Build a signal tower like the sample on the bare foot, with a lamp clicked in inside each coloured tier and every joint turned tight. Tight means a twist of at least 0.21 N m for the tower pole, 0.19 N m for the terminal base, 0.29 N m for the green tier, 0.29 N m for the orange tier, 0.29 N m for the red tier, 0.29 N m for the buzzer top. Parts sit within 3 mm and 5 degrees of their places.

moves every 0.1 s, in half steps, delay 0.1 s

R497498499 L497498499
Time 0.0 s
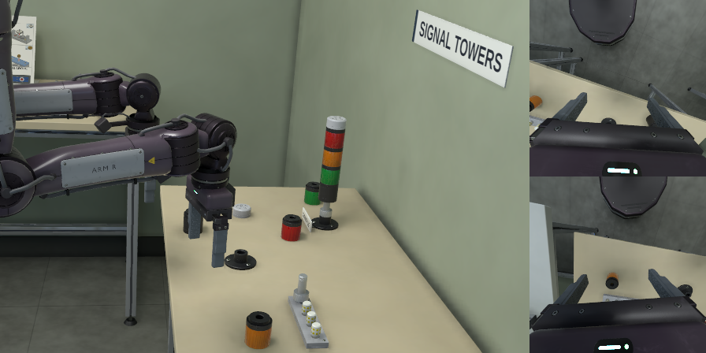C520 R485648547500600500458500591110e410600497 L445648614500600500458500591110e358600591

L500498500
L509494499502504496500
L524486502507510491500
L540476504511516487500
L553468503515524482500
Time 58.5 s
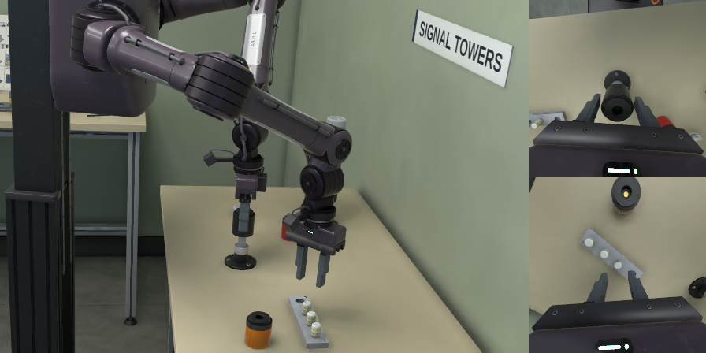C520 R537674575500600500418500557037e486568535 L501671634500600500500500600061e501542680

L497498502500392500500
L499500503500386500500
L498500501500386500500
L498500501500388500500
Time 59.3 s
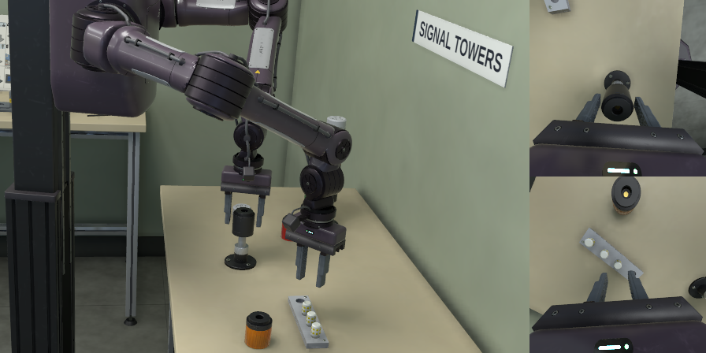C520 R537674575500600500418500557037e486568535 L501671634500600500400500494061e505558694

L497498502500386500500
L498498501500388500500
L498500501500386500500
L498500501500386500500
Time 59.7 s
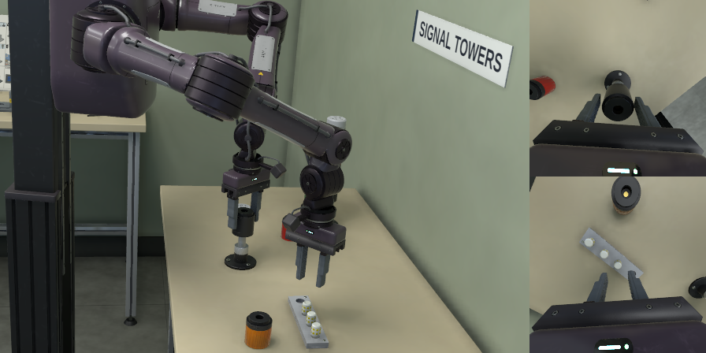C520 R537674575500600500418500557037e486568535 L501671634500600500440500420061e505566699

L498500504500386500500e495530508
L498500504500386500500
L498498501500388500500e497518502
L498498501500386500500e499508498
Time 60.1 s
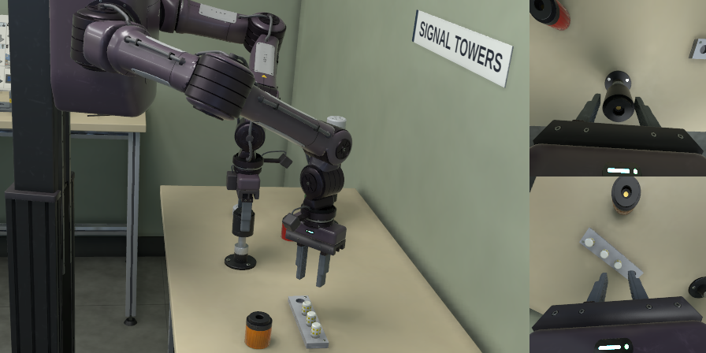C520 R537674575500600500418500557037e486568535 L501671634500600500524500403061e504573702

L498498501500386500500e500502496
L497500502500386500500e500502496
L497500502500388500500e500502496
L497498502500390500460e500502500
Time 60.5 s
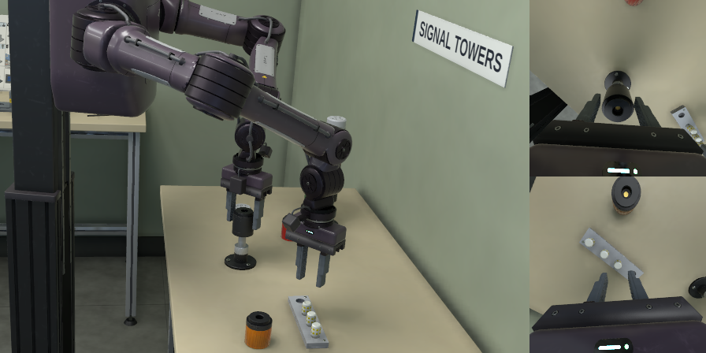C520 R537674575500600500418500557037e486568535 L501671634500600500590500456061e504574702

L498498501500426500460
L499500503500472500460
hold
L498498501500500500460
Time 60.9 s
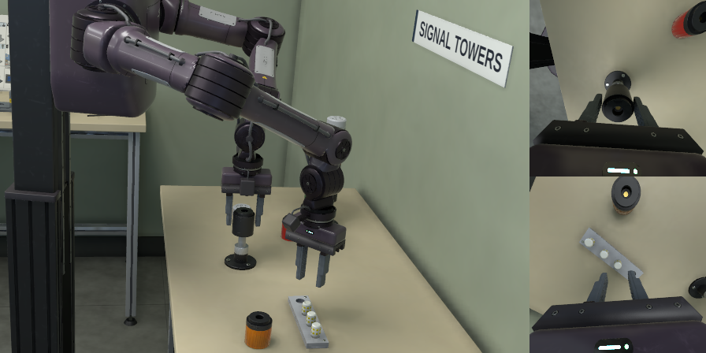C520 R537674575500600500418500557037e486568535 L501671634500600500600500509049e504575702

L498498501500500500490
L497498502500502500490
L497498502500538500490
L497498502500584500500
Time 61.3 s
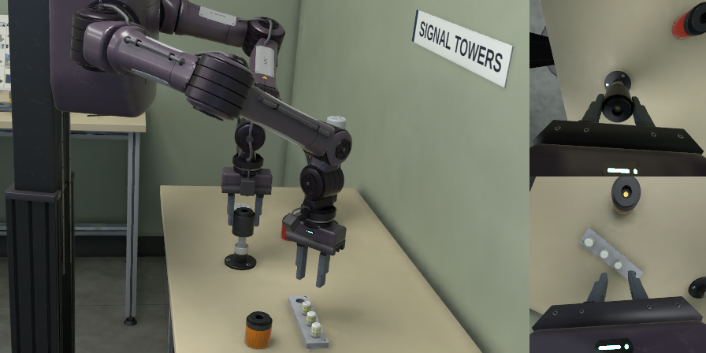C520 R537674575500600500418500557037e486568535 L501671634500600500600500509049e504575702

L497500502500608500500e506464487
L497500502500612500500
L497500502500610500500
L497500502500610500500
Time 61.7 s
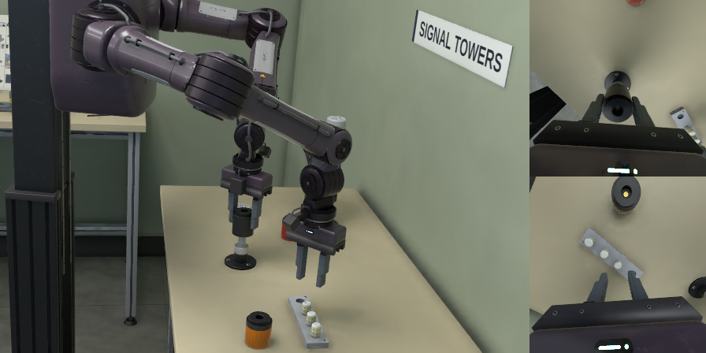C520 R537674575500600500418500557037e486568535 L501671634500600500580500439049e505568699

L497500502500612500500e503464477
L497500502500612500500
L497500502500612500500
L497500502500612500500
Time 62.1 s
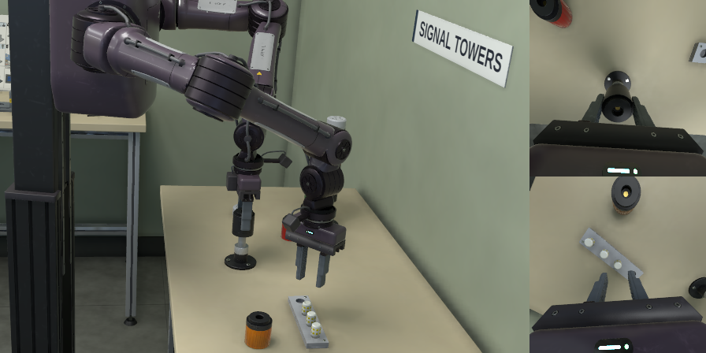C520 R537674575500600500418500557037e486568535 L501671634500600500506500400049e505561695

L498500504500612500500e496464470
L498500504500610500500
L498500504500610500500
L498500504500612500500
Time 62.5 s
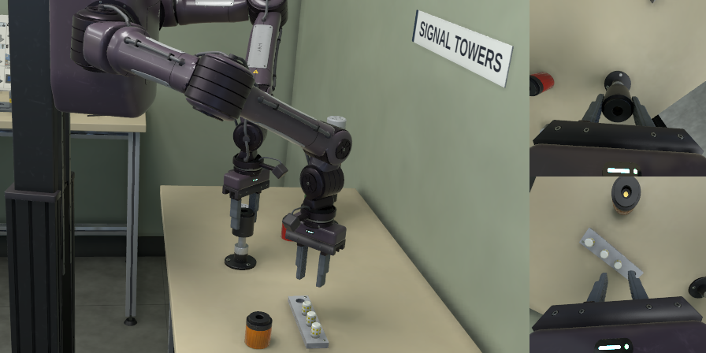C520 R537674575500600500418500557037e486568535 L501672634500600500429500430049e505553690

L498500504500612500500
L498500504500610500500e495486480
L498500504500610500500e501502497
L498500504500612500500e502508503
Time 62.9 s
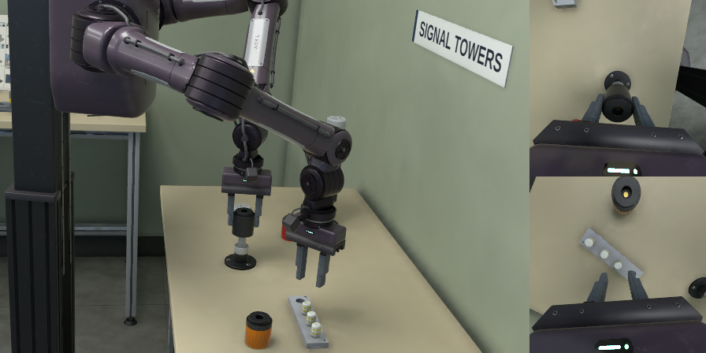C520 R537674575500600500418500557037e486568535 L501672634500600500400500508049e503547685

L498500504500612500500e500504496
L498500504500612500500e500500496
L498500504500610500500
L498500504500608500500
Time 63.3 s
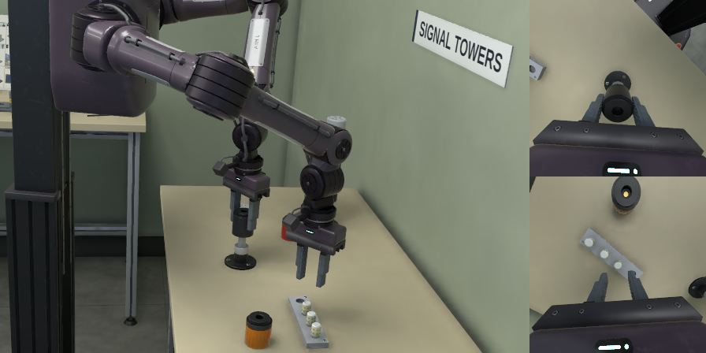C520 R537674575500600500418500557037e486568535 L501672634500600500441500581049e503547685

L499500503500574500500
L499500503500528500500
hold
hold
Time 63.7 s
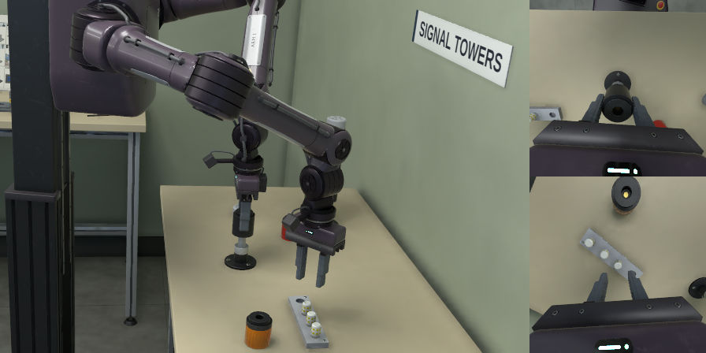C520 R537674575500600500418500557037e486568535 L501672634500600500491500600049e502543680

L499500503500500500512
hold
hold
hold
hold
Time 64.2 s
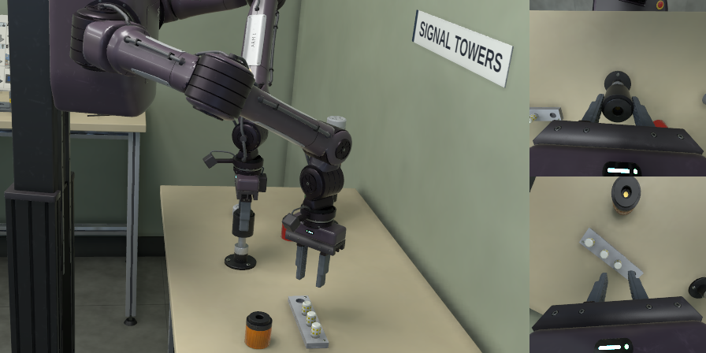C520 R537674575500600500418500557037e486568535 L501672634500600500491500600049e502543680

hold
L498498501500482500500
L497496499500440500500
L497498502500404500500
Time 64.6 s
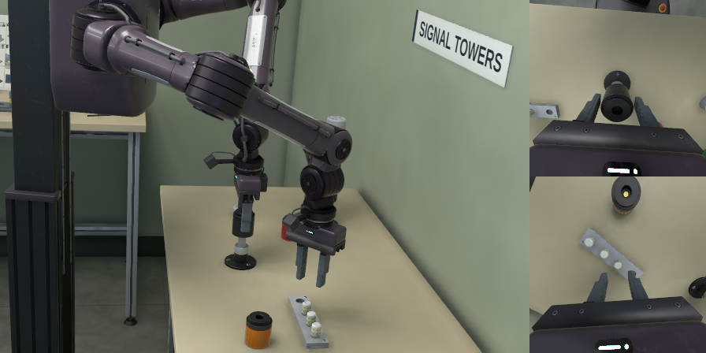C520 R537674575500600500418500557037e486568535 L501672634500600500479500598061e502543681

L497498502500392500500
L498498501499392498500
L498500501500392500500
L497500502500392500500
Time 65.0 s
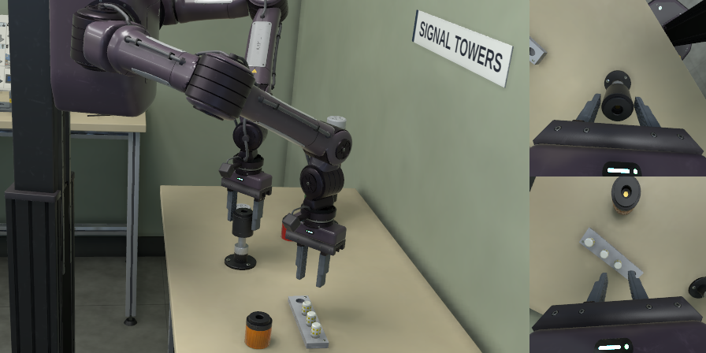C520 R537674575500600500418500557037e486568535 L501671634500600500414500552061e504550688

L497500502500390500500
L498498501500392500500
L498498501500392500500
L498500501500392500500e500532516
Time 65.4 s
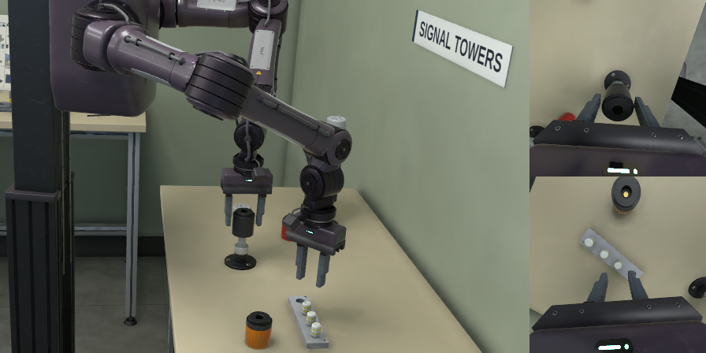C520 R537674575500600500418500557037e486568535 L501671634500600500404499471061e505559694

L498500501502390499500
L498498501502392499500
L497498502500392500500
L498500504500392500500
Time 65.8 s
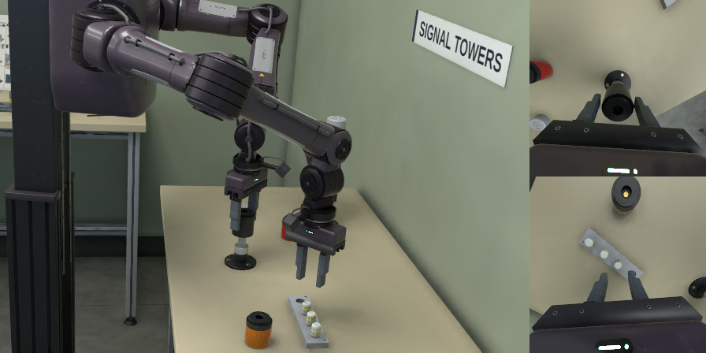C520 R537674575500600500418500557037e486568535 L501671634500600500458500409061e505566698

L499500503500390500500
L498500501500390500500e495528508
L497498502500392500500
L498498501502392499500e499506498
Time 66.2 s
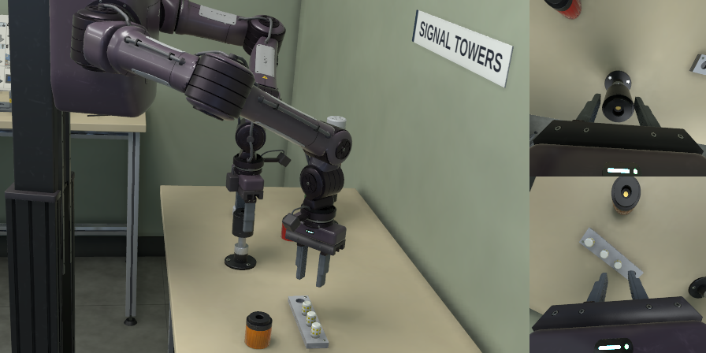C520 R537674575500600500418500557037e486568535 L501672634499600500540500408061e504574702

L498500501502392499500e501496495
L498498501500390500500e501496497
L497498502500390500500e502492499
L499498503500408500460e502492499
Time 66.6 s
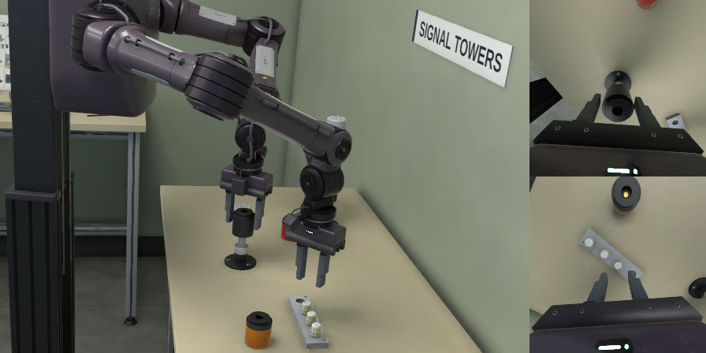C520 R537674575500600500418500557037e486568535 L501671634500600500595500468061e504575702

L498500501500452500460
L497500502500488500460
hold
hold
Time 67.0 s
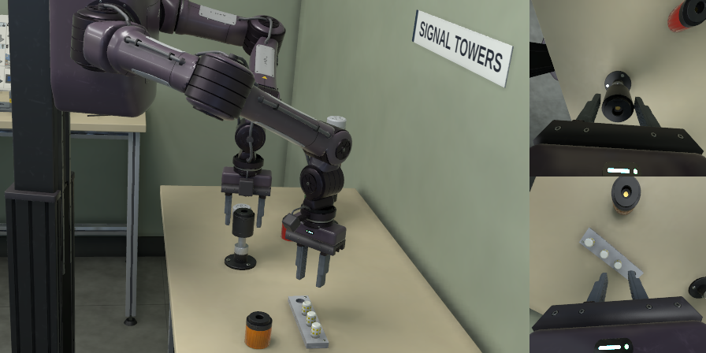C520 R537674575500600500418500557037e486568535 L501672634500600500600500499057e504574701

L498498501500500500460
L498498501500500500490
L498498501499500498490
L497498502499518498490
L498500501500562500500
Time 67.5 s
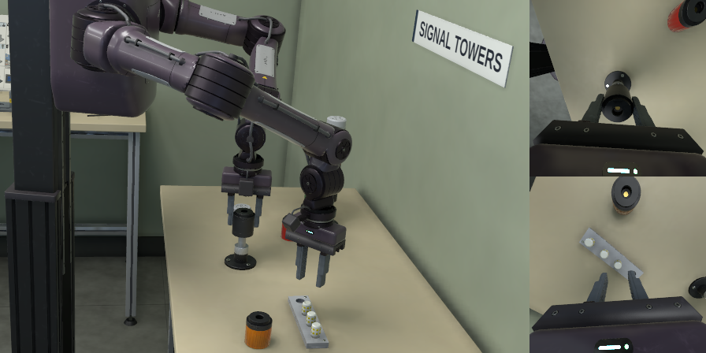C520 R537674575500600500418500557037e486568535 L501672634500600500600500499049e504574702

L498500501500598500500e505470485
L497500502499608498500
L497500502499610498500
L497500502500612500500e503464482
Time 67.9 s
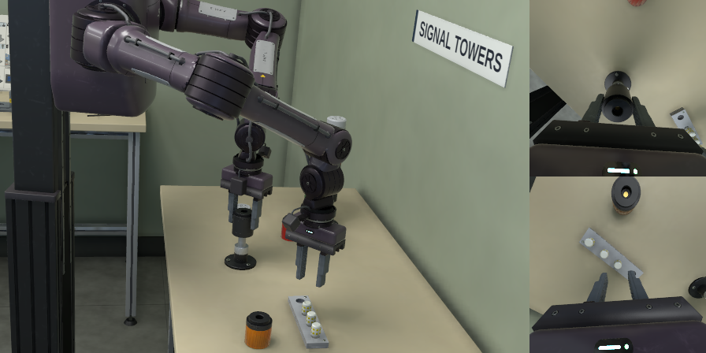C520 R537674575500600500418500557037e486568535 L501672634500600500580500440049e505569699

L497500502500612500500
L497500502500612500500
L497500502500612500500e500462481
L497500502498610501500
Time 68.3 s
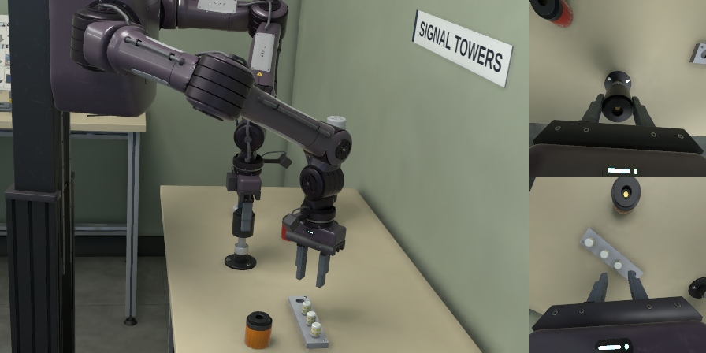C520 R537674575500600500418500557037e486568535 L501672634500600500507500400049e505561695

L497500502500612500500
L497500502500612500500
L498500504498612501500e492464467
L498500504500612500500
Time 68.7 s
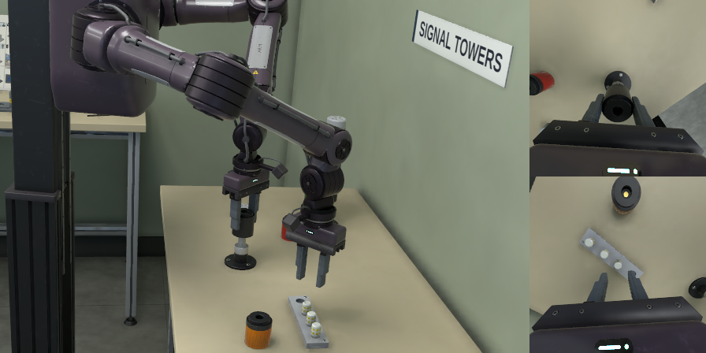C520 R537674575500600500418500557037e486568535 L501672634500600500429500429049e505553690

L498500504500612500500e495482484
L498500504500610500500e499496498
L498500504500610500500e499500494
L498500504501610502500e501504497
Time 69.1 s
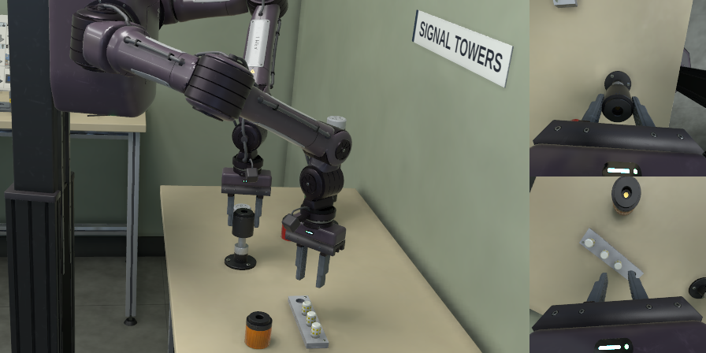C520 R537674575500600500418500557037e486568535 L501672634500600500400500507049e503548685

L498500504500612500500e501504502
L498500504500612500500e499496494
L498500504500612500500
L498500504500610500500
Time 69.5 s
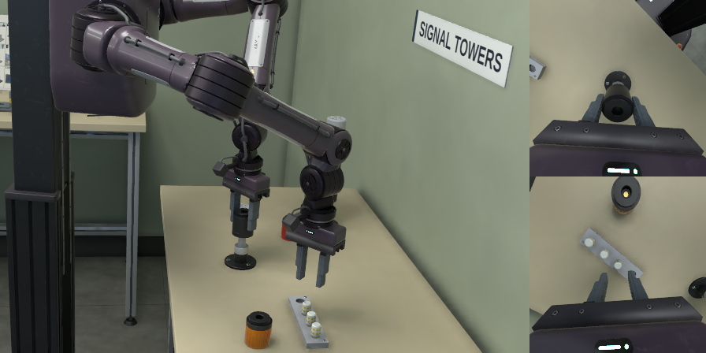C520 R537674575500600500418500557037e486568535 L501672634500600500440500580049e503547685

L498500504502594499500
L499500503502550499500
L499500503500514500500
hold
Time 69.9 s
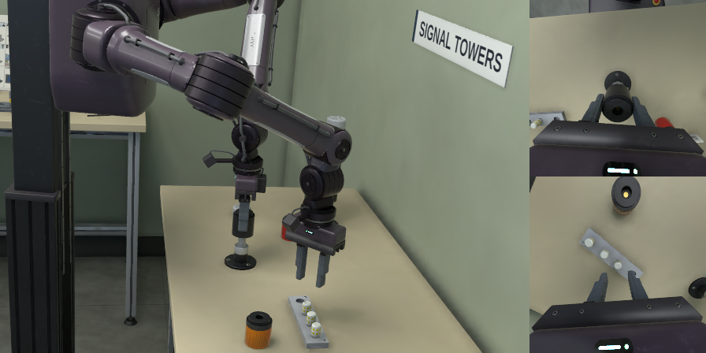C520 R537674575500600500418500557037e486568535 L501672634500600500500500600049e501542679

hold
L499500503500500500512
hold
hold
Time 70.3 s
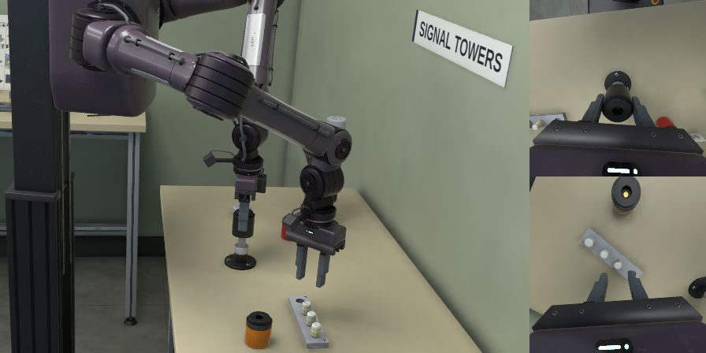C520 R537674575500600500418500557037e486568535 L501672634500600499501501600049e501542679

hold
L498498501500482500500
L498498501500436500500
L498498501500400500500
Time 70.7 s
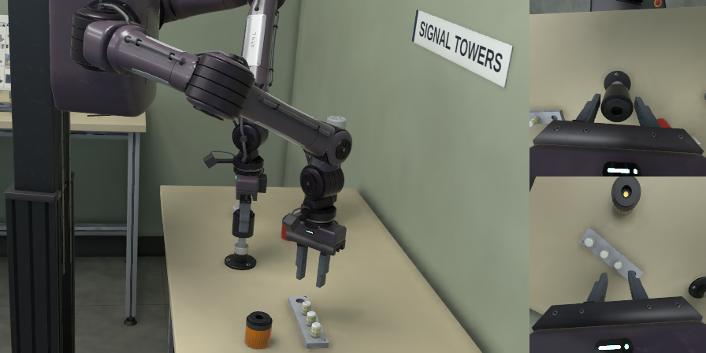C520 R537674575500600500418500557037e486568535 L501672634500600500489500599061e501542680

L498498501500388500500
L498498501500386500500
L497498502500386500500
L497498502500388500500
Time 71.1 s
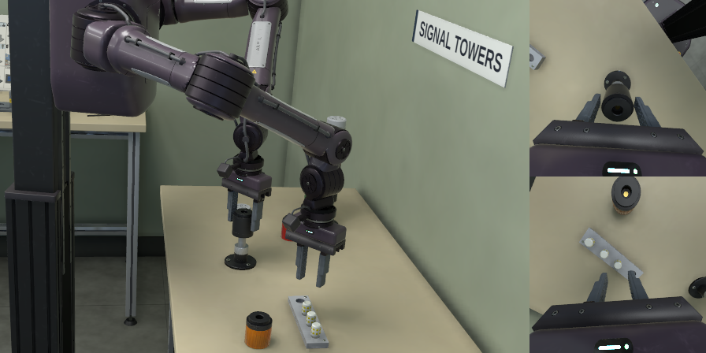C520 R537674575500600500418500557037e486568535 L501672634500600500417500556061e504550687

L498500501502386499500
L499500503502386499500
L499500503500388500500e503536521
L498498501499388498500
